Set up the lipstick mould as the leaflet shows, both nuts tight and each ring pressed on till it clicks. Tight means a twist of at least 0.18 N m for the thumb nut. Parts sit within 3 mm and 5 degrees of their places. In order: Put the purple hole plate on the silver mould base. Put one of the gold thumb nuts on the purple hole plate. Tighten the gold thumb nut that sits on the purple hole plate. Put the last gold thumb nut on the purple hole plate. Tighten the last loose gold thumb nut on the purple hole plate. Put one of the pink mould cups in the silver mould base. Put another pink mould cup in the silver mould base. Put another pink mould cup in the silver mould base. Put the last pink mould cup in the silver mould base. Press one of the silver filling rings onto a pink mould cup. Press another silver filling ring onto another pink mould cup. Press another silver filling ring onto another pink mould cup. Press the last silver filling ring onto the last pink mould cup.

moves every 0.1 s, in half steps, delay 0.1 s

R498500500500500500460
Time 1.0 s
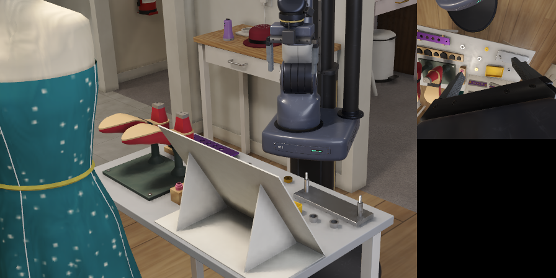C523 R551633669500600500593500464110e566571753

R489508511500494500460
R474522527500486500460
R456538544500478500460
R441550556500472500500
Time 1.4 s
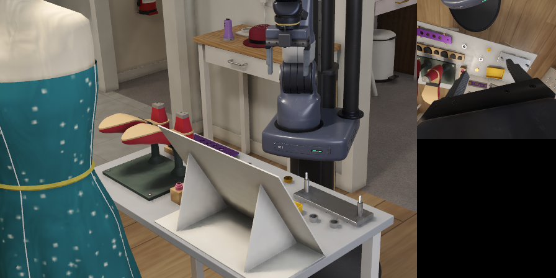C523 R547637673500600500596500471083e566571754

R436556563500470500500
R438558564500468500500
R440558562500466502500
R438556560500468502500
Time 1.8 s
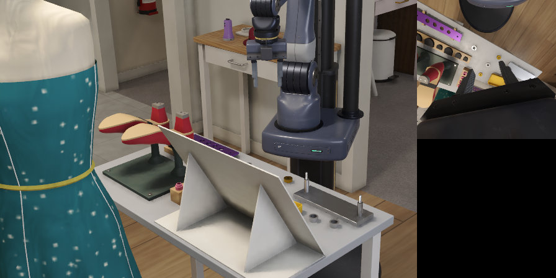C523 R533650687501600500600499495057e570572760

R436558563500468502500
R436558563500468502500
R434560565502466502500
R430562567502466502500
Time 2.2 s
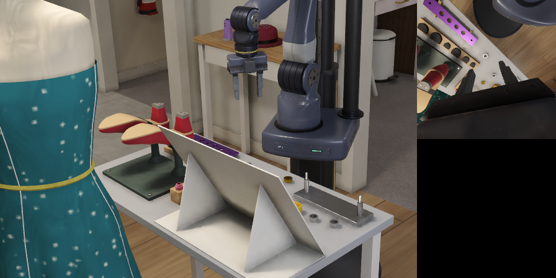C523 R520662701500600499598500519057e573572759

R430564567500468500500
R434566565500468500500
R436564561502466502500
R438562560502468504500
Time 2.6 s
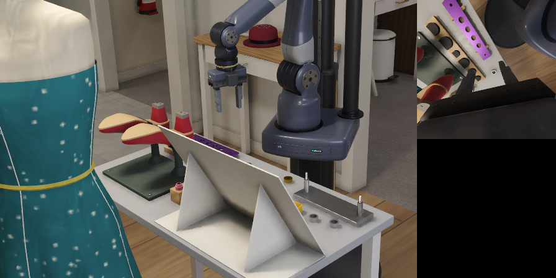C523 R505677715501600499590499543057e567571751

R439566556500470502500
R444570548500474502500
R453572537502480502500
R470564525502488502500
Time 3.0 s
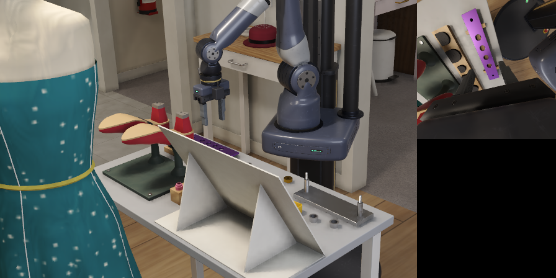C523 R493692727500600500579500561057e551572746

R485552512500494502500
R496536502
R500520498
hold
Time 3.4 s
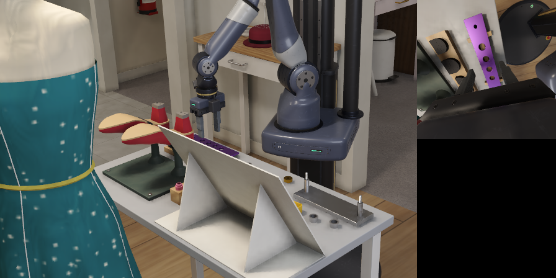C523 R490702729500600500576500565057e539575743

hold
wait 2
R504516498
R508532495
R506536495
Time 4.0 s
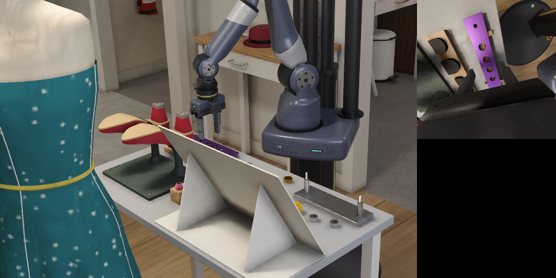C523 R490704729500600500576500564057e537576742

R504534498
R502530500
R502524502
R502512504
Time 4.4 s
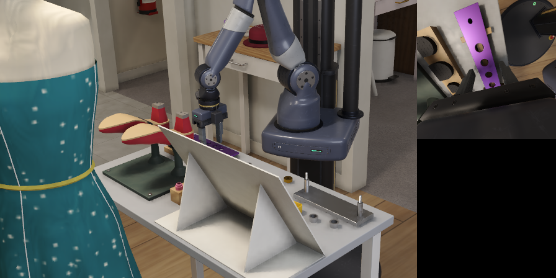C523 R491711728500600500576500564057e530579740

hold
R500500500
hold
R500500500500498500460
R500500500500498500460
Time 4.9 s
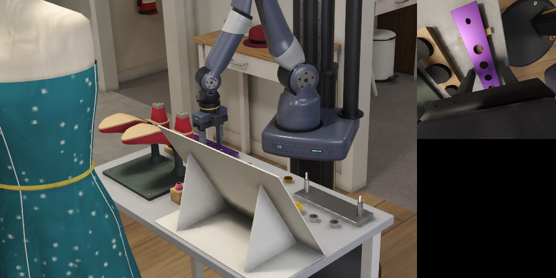C523 R491713728500600500576500564057e529579739

R500500500500500500460
R500498500500502500460
R502498500500500500490
R500500500500500500490
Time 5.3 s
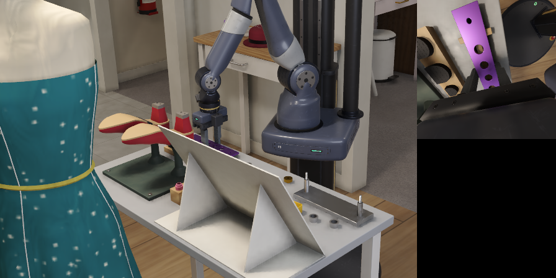C523 R491713728500600500576500565040e529579739

R500496500500500500490
R500476502
R500454504
R500446504
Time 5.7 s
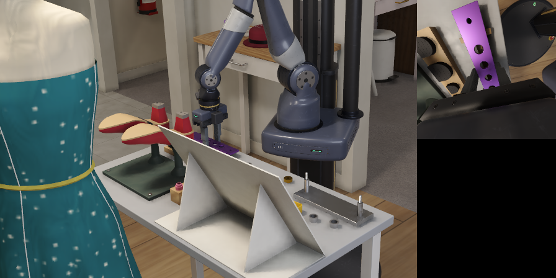C523 R491710728500600500576500565040e531578740

R500454502
R500474500
R500492500
hold
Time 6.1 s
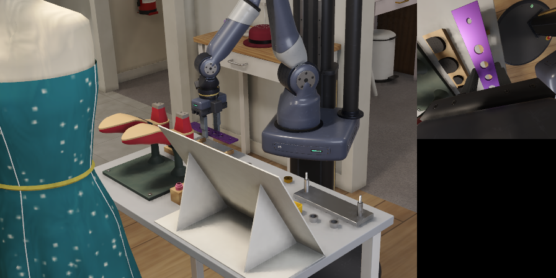C523 R491702729500600500576500565040e539575743

hold
R514494477
R529490449
R543488425
R552486413
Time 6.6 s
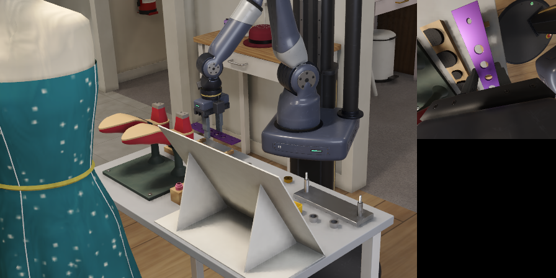C523 R494701723500600500576500565040e542574741

R558486410
R561484408498502498500
R559482406
R557480406
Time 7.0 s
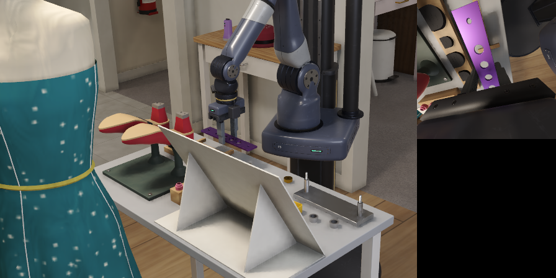C523 R506698704499600501577500564040e548574737

R557482402
R557486402
R553486408
R552484411
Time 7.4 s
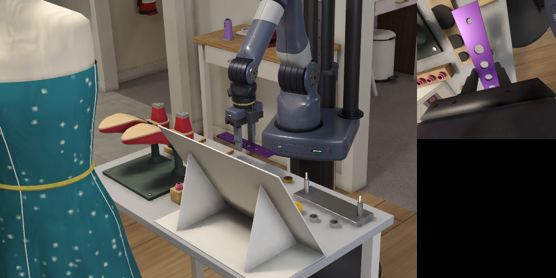C523 R519694683500600500577500564040e551574730

R552482411500502500500
R552482413
R554482414
R558480410498500498500
